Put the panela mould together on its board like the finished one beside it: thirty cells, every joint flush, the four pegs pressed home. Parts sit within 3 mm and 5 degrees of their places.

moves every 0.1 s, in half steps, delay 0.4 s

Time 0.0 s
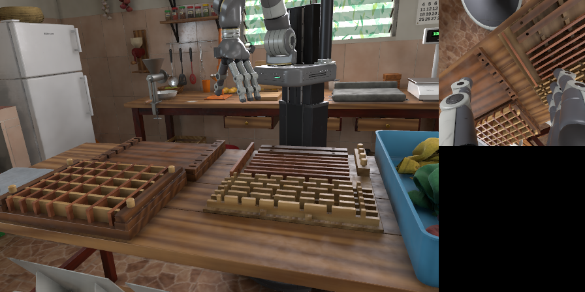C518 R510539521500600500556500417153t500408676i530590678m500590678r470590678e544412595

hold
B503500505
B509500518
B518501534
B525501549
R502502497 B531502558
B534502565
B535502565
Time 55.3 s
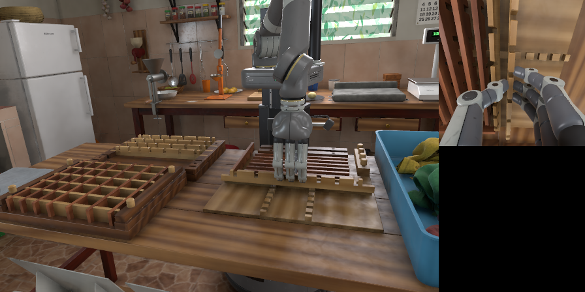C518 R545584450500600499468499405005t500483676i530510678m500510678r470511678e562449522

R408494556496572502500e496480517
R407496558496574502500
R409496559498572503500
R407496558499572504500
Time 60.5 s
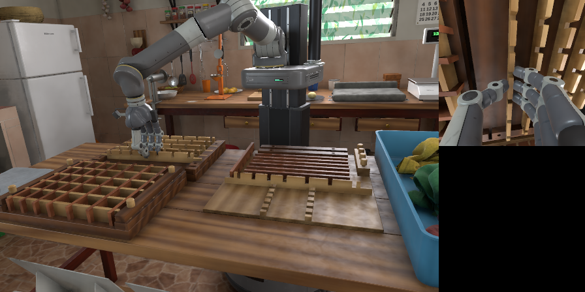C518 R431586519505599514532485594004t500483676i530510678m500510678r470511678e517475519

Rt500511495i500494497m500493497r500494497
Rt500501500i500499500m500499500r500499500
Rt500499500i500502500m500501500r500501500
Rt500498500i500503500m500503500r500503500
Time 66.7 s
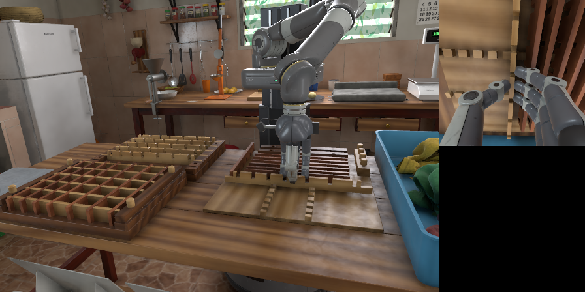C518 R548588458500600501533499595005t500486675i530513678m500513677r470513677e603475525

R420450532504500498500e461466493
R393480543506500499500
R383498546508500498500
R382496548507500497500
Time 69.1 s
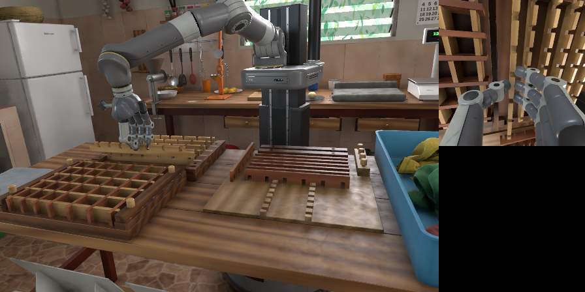C518 R426576507506598520532479592005t500486675i530513678m500513677r470513678e513476520

R501510498
R501520498
R501520498502500501500
R501512498501500503500
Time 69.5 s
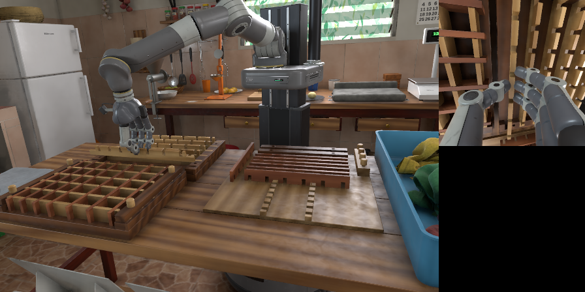C518 R426578507505598520532480593005t500486675i530513678m500513677r470513678e512478520

R502504497
R502500497500502500500
R505502493500504500500t500518492i500486494
R508504496
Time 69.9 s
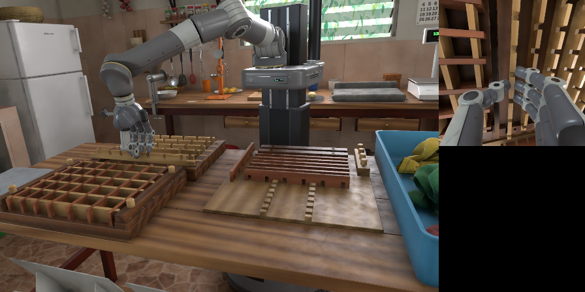C518 R426582506504598520532479593005t500486675i530513678m500513677r470513677e512480519

R506504499
R504506501499500497500
R502506497499498494500
R502506494
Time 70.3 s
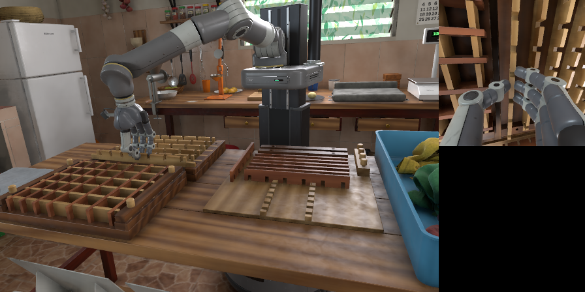C518 R427582505504598520534480592005t500486675i530513678m500513677r470513677e513481519

R502506494497496501500
R502508494494496501500
R503510502489498502500
R504510508482500505500
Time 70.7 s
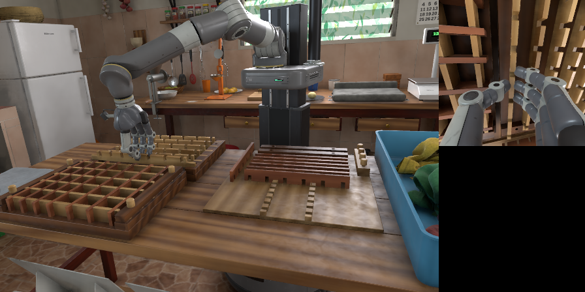C518 R427583505506598520533480592005t500486675i530513678m500513677r470513677e512481519

R506518509481500506500
R505518506485500504500
R505510503491500503500
hold
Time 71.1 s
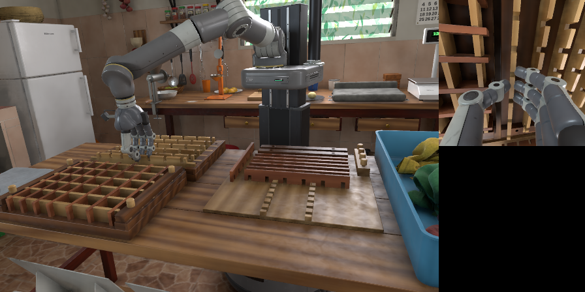C518 R427584505504599514531486594005t500486675i530513678m500513677r470513677e512480519

hold
hold
R503504499501500498500t500509497i500493497m500494498r500494498
Rt500501500i500499500m500499500r500499500
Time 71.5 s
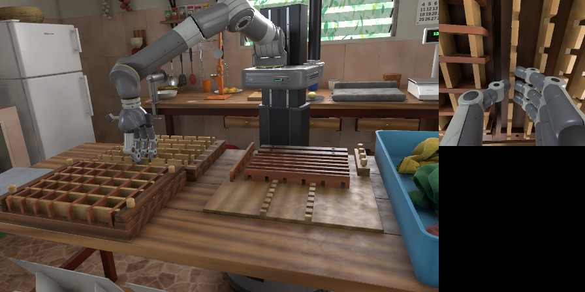C518 R427587507500600504532496595005t500486675i530513678m500513677r470513677e514475520

Rt500499500i500501500m500502500r500501500
Rt500497500i500503500m500503500r500503500
hold
hold
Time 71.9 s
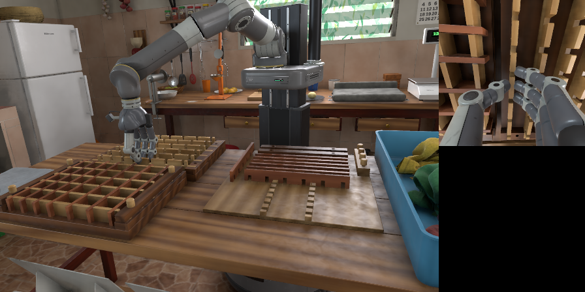C518 R427586507501600505532495595005t500485675i530513678m500513678r470513678e514475520

Ri500502500
Rt500499500m500501500r500501500
R500492500t500498500
R500478500i500501500m500501500r500501500e508492498
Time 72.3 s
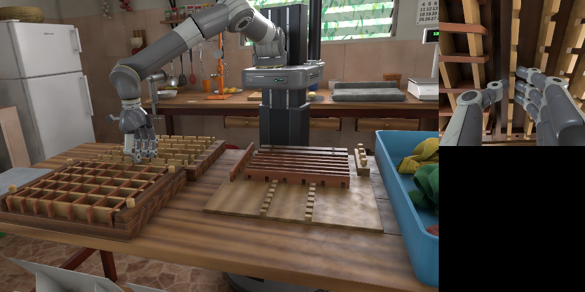C518 R428587506501600505532495595011t500482675i530516678m500516678r470516678e514475520

R500464500t500498501
R500456500497500501500
R499454502494500501500
R501460503492500502500
R502474501
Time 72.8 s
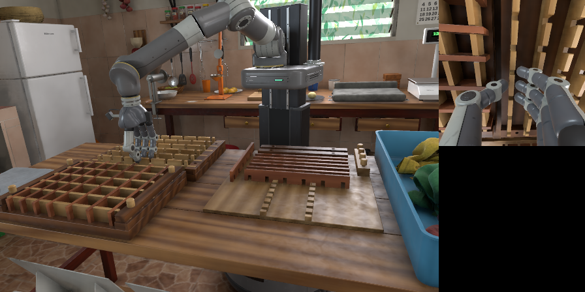C518 R428584506501600505532495595014t500481675i530518678m500517678r470517678e515474520

hold
R498498499
hold
hold
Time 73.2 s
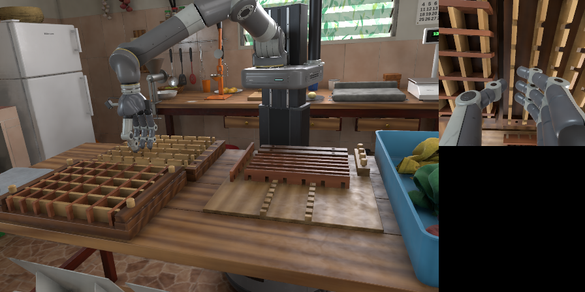C518 R428575507500600500532500595015t500479676i530518678m500517678r470517678e517467521

Rt500497501i500506502m500504501r500506502
Rt500481506i500521505m500521506r500522505
Rt500453507i500571499m500543506r500572500
Rt500440501i500582489m500561500r500583489
Rt500448495i500569481m500550495r500569481
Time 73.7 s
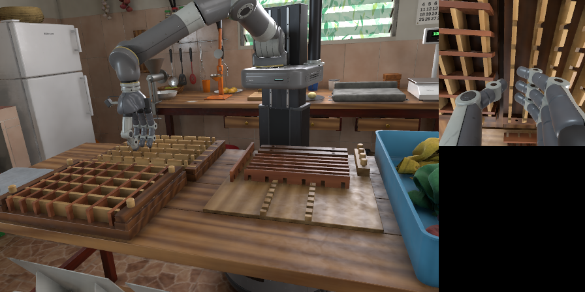C518 R427574507500600500532500595015t500479676i530518678m500517678r470518678e517466522

Rm500532493r500535483
Rt500482494i500516490r500516490
Rt500489496i500514489r500514489
Rt500495498i500512491r500511491
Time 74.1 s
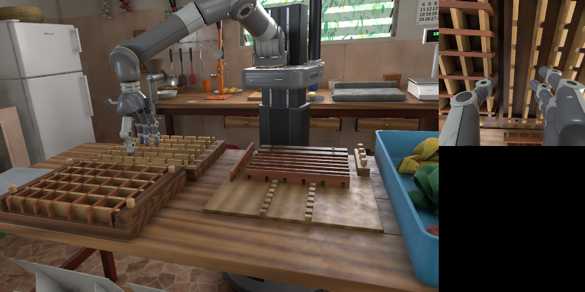C518 R427574506500600500532500595094t500442684i530579682m500558685r470580682e517466522

R509500497t500506499m500492500
R527500492t500512500m500488500
R551498482t500511500m500488500
R576496474t500509499m500489499
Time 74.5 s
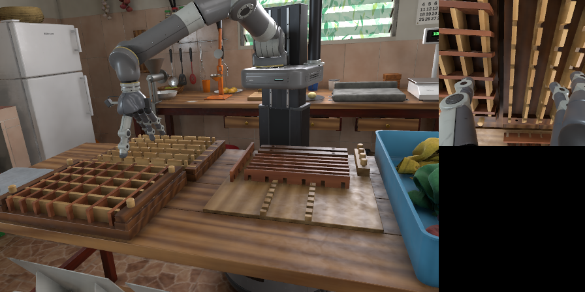C518 R427574506500600500532500595153t500409677i530617663m500590678r470617663e517466522

R592496468500500500500t500507499m500489499
R598496467t500507499m500489500
R600498467t500506499m500487500
R601498465t500507500m500487501e587486494
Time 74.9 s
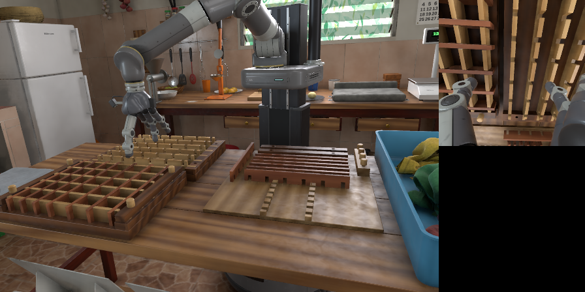C518 R433574505500600500532500595137t500418677i530625657m500578678r470624657e522464520

R601498465t500508500m500488500
R601498465t500509500m500488500
R600498467t500509500m500488500
R600500467t500510500m500488500
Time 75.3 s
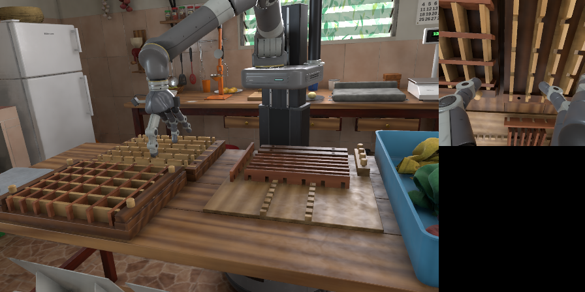C518 R455573497500600500532501595115t500427676i530625657m500564678r470624657e540458518

R601500465t500510500m500488500
R601500465t500510500m500488500
R601500465t500510500m500488500
R600502467t500511500m500488500
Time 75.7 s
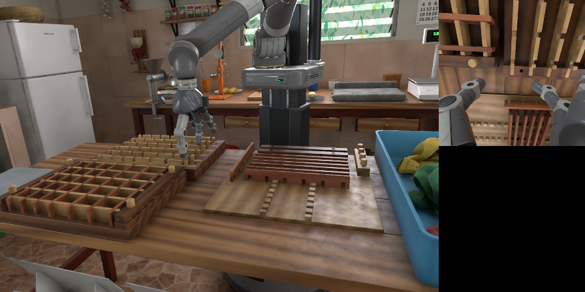C518 R477573490500600500532500595091t500435676i530625657m500549678r470624657e559455519

R600504467t500512500m500488500
R600504467t500512500m500488500e568512518
R601504465t500512500m500495500
R603504464t500512500m500494500
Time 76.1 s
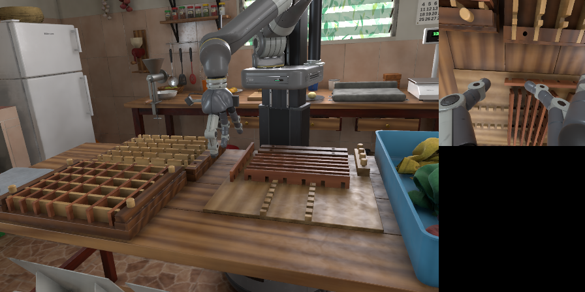C518 R500573483499600500532500595065t500446676i530625657m500534678r470624657e575454522

R600504464t500512500
R599504466t500513500
R591514470t500512500
R576530474t500502499i500499501m500496498
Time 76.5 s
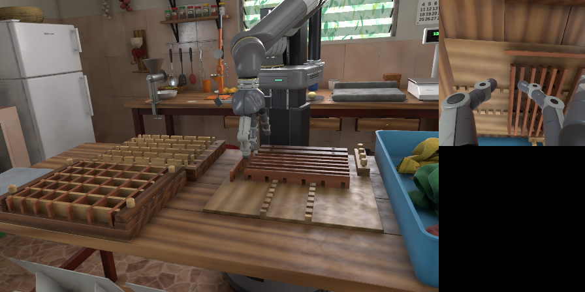C518 R522574475500600500532500595039t500459676i530625657m500521678r470624657e591455527

R550542483t500508497i500496503m500486494r500495504
R522542493t500502499i500499500m500499499r500501500
R504530498t500508498i500498502m500493497r500497503
R500514500t500512496i500493505m500487494r500494505
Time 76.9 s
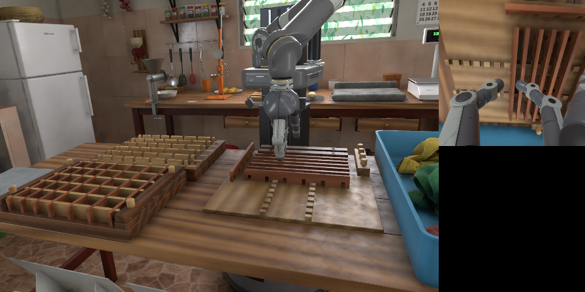C518 R544575468500600500532500595022t500474676i530625657m500518678r470624657e602459532

Rt500513495m500482492
Rt500497503i500504497m500512505r500504497
Rt500495503m500515506
R497510501t500496503
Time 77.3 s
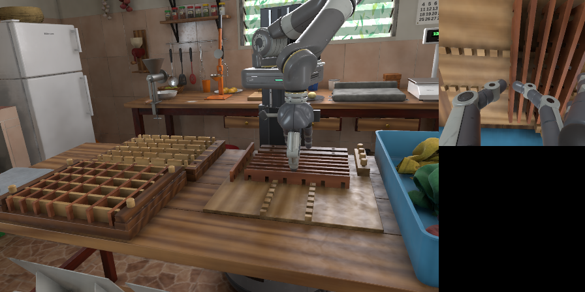C518 R551584465500600500532500595010t500479674i530623658m500511675r470623658e606465531

R498528499
R499534497
R499526494r500502498
R499514497
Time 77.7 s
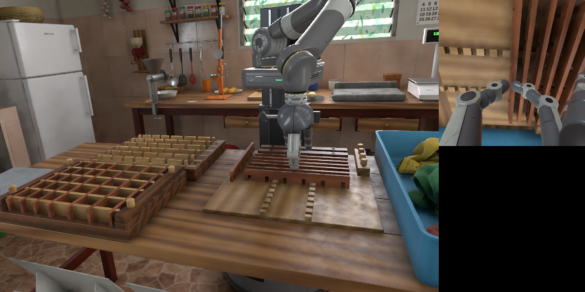C518 R551584466500600500532500595008t500482675i530624658m500513676r470623658e605465531

R500508500m500502501
hold
Rm500504502
Rm500505502
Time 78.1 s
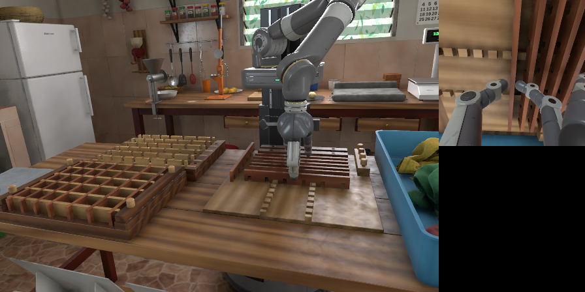C518 R550590465500600500532500595014t500480676i530623658m500516677r470623658e605468529

Rm500505502
Rm500505502
Rt500502500m500503502r500502498
Rt500505500m500497501
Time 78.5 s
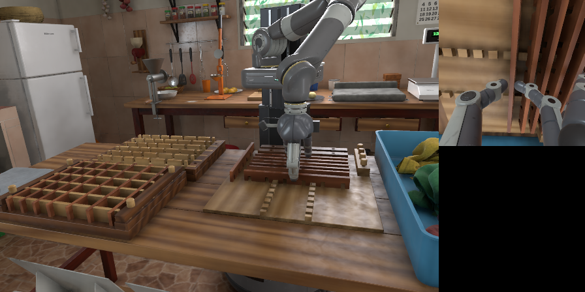C518 R550590464500600500532500595013t500480676i530623658m500515677r470623659e605469528

Rt500505500m500496501
Rt500505500m500495500
Rt500505498i500501499m500492497r500502498
Rt500514493i500497502m500479489r500499501
Rt500521489i500494505m500468481r500495504
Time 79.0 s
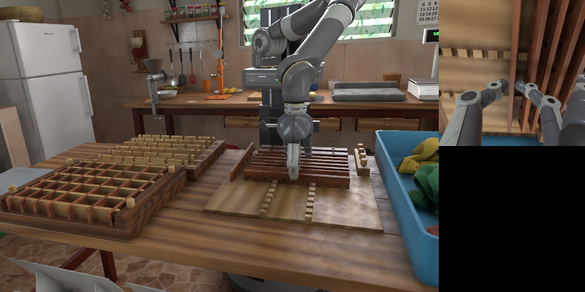C518 R550591464500600500532500595011t500481676i530623658m500515678r470622659e605469528

Rt500522489i500492507m500467481r500492506
Rt500522489i500494505m500466481r500491507
R498486499i500495504r500492506
R498468499i500495503r500492505
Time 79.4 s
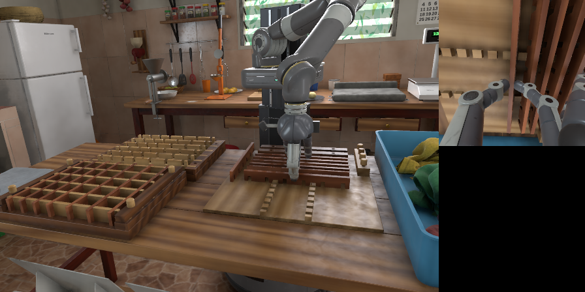C518 R551591465500600500532500595006t500484676i530621660m500513678r470621660e605469528

R500450500t500521490i500496502r500496503
R499442502i500497502r500496502
R486432510500496500500i500494504r500496502
R468428522501488498500i500494504r500498501
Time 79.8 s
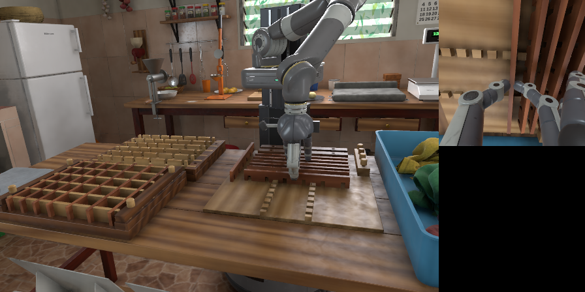C518 R550590465500600501532499595004t500485675i530612668m500512677r470612667e605468528

R440444539503478499500i500497501r500496502e467450509
R414474555504468501500m500466480r500495502e452460496
R403494564506462499500i500499500r500496502e439462490
R399496566506462499500i500495502r500496502
